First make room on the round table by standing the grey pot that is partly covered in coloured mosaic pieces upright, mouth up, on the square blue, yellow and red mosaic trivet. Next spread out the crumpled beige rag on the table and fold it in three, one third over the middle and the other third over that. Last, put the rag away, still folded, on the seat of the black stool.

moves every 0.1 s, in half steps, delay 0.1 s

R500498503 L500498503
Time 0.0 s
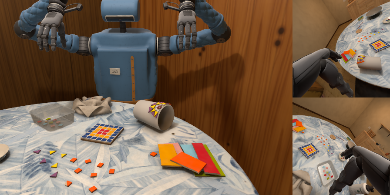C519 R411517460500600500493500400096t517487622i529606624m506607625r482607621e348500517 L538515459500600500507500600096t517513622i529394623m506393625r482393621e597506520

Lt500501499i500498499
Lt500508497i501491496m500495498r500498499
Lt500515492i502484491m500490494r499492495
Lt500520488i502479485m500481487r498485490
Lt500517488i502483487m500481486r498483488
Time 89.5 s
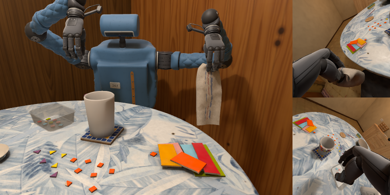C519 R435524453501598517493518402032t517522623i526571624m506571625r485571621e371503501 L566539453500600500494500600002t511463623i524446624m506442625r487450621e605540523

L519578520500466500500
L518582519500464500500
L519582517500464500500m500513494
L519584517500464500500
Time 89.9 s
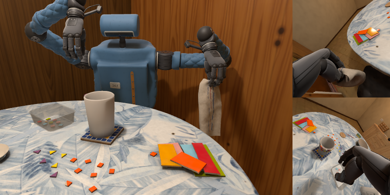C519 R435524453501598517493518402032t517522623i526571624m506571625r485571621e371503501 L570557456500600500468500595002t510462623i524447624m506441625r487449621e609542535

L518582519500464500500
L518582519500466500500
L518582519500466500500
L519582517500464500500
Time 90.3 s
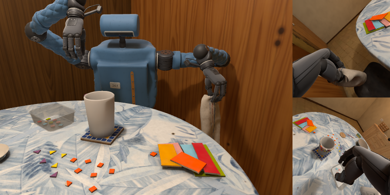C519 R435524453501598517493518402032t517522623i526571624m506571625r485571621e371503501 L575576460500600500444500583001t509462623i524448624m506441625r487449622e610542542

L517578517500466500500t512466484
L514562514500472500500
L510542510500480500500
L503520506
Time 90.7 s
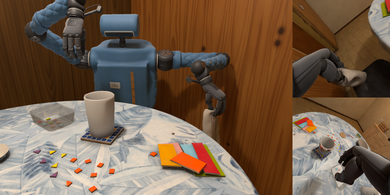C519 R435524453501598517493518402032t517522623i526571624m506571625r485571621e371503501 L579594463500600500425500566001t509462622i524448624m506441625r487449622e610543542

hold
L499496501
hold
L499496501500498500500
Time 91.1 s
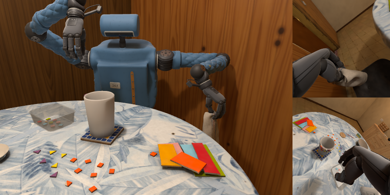C519 R435524453501598517493517402032t517522623i526571624m506571625r485571621e371503501 L579597464500600500423500563001t508462622i524448624m506441625r487449622e610544542

hold
hold
hold
hold
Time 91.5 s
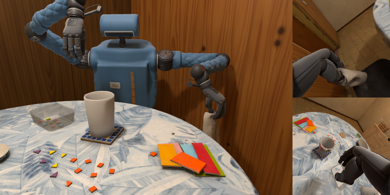C519 R435524453501598517493517402032t517522623i526571624m506571625r485571621e371503501 L579597464500600500422500563001t508462622i524448624m506441625r487449622e610544542

hold
hold
hold
L500496503
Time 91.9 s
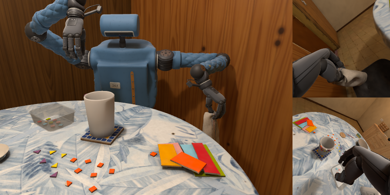C519 R435524453501598517493517402032t517522623i526571624m506571625r485571621e371503501 L579597464500600500422500563001t508462622i524448624m506441625r487449622e610544542

L503500500
L510516493
L517534486
L520552483499500499500
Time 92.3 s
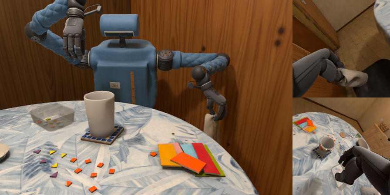C519 R435524453501598517493517402032t517522623i526571624m506571625r485571621e371503501 L581600462500600500422500563001t508462622i524448624m506441625r487449622e610544542

L513564490496500496500
L484566515493500493500
L457562536490500490500
L445558544490500487500
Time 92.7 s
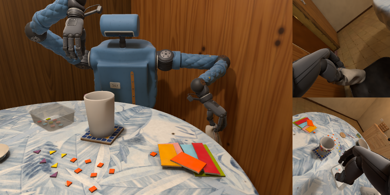C519 R435524453501598517493518402032t517522623i526571624m506571625r485571621e371503501 L581614463503600497422505563001t508462622i524448624m506441625r487449622e610547540

L445558544492500489500e488542462
L445560544492500489500e484550457
L447558540490500490500e480556456
L450560543492498491500
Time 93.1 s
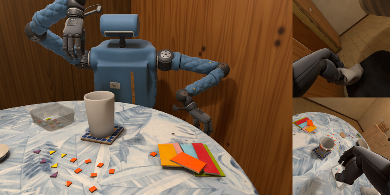C519 R435524453501598517493517402032t517522623i526571624m506571625r485571621e371503501 L569628472512599490423516562001t508462622i524448624m506441626r487448622e608556533

L454560539495498491500
L457560536495500491500
L457560536495500491500
L457562536495500491500
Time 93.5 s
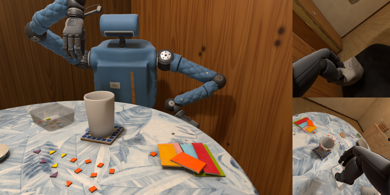C519 R435524453501598517493517402032t517522623i526571624m506571625r485571621e371503501 L560642480519597485424524561001t508461622i524448624m506440626r487448622e602570525

L460558533493500493500
L467544526494500494500e462552484
L473534521496500496500
L474532516496500496500e473550518
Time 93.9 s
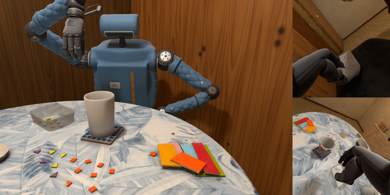C519 R435524453501598517493517402032t517522623i526571624m506571625r485571621e371503501 L552653486524595480426531560001t508461622i524448624m506440626r487448622e593585521

L477532519e476560545
L478532524497500497500e478556546
L477530519e475546535
L480526517499500499500e475534524
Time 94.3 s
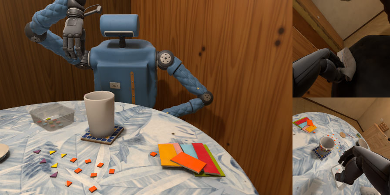C519 R435524453501598517493518402032t517522623i526571624m506571625r485571621e371503501 L547661490526594479427534559000t508461622i524448624m506440626r487448622e588596528

L486518514
L493508507
R499498501
hold
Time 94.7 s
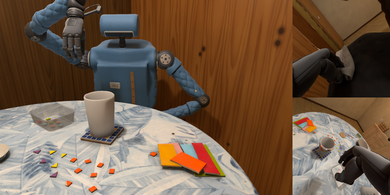C519 R435524453501598517494517402032t517522623i526571624m506571625r485571621e371503501 L544665492527594478427534559000t508461622i524448624m506440626r487448622e584601532

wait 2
Lt512471487i499514493m500512494r500501499
Lt510489496i500501498m500503497r499492500
Lt508510501i501486501m500492499r499485500
Lt508518502i502481501m500489499r498480500
Lt507519501i502482500m500489499r499487499
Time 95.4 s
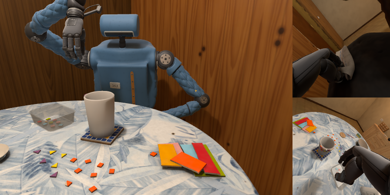C519 R435524453501598517494518402032t517522623i526571624m506571625r485571621e371503501 L544665492526594478427534559005t511462622i524443624m506437625r486441622e584601532

Lt503514500i501489500r499493499
Lt501504500i500497500m500498500
Lt499499500i500501500
L490490507t499503500i500497500m500496500r500495500e495512527
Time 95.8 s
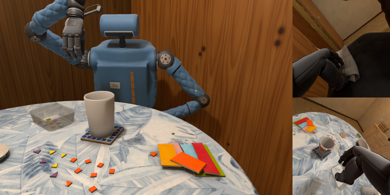C519 R435524453501598517493517402032t517522623i526571624m506571625r485571621e371503501 L544665492527594478427534559038t518481623i526426624m506427624r485428621e584601532

L480474514t499509500i501491500m500490500r499490500e487530568
L481456521500502500500t500512500i501489500m500488500r499488500e488530583
L487444524501504501500i501492500e494518578
L511436517503504503500e514494567
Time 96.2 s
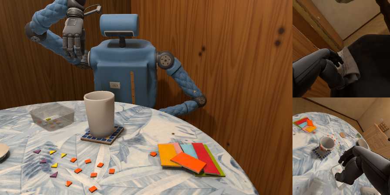C519 R435524453501598517493518402032t517522623i526571624m506571625r485571621e371503501 L541660494526594479427533559052t517487624i527419625m506419625r484419621e582605543

L548432504504506507500e544460555
L577436490505504509500e569428534
L589444484505500509500e579404505
L594450479507496507500e580384482
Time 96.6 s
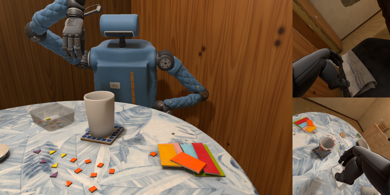C519 R435524453501598518493518402032t517522623i526571624m506571625r485571621e371503501 L550646495520596482427527563060t517492623i527415624m506415625r484415621e591597555

L594454479507496507500
L582458482507496507500
L563466487506496506500
L540478492
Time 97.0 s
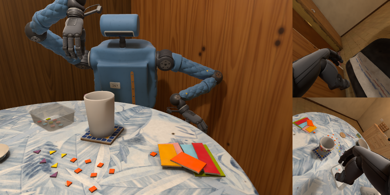C519 R435524453501598517494517402032t517522623i526571624m506571625r485571621e371503501 L570637491514598488424519563060t517492623i527415624m506415625r484415621e608567550

L517488498
hold
hold
hold
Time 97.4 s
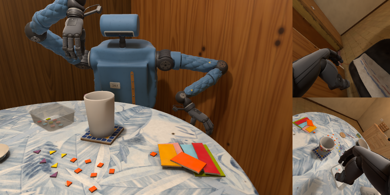C519 R435524453501598517493518402032t517522623i526571624m506571625r485571621e371503501 L575634490513598489424518562060t517492623i527415624m506415625r484415621e610555545

hold
hold
hold
hold
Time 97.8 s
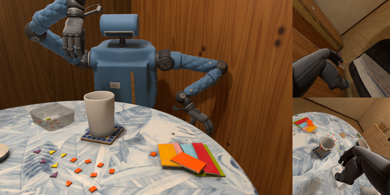C519 R435524453501598517493517402032t517522623i526571624m506571625r485571621e371503501 L575634490514598489424518562060t517492623i527415624m506415625r484415621e610555545

hold
hold
hold
hold
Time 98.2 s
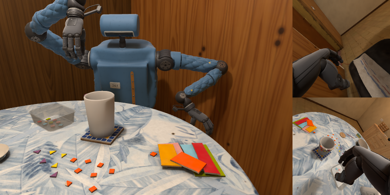C519 R435524453501598517493517402032t517522623i526571624m506571625r485571621e371503501 L575634490514598489424518562060t517492623i527415624m506415625r484415621e610556545

done
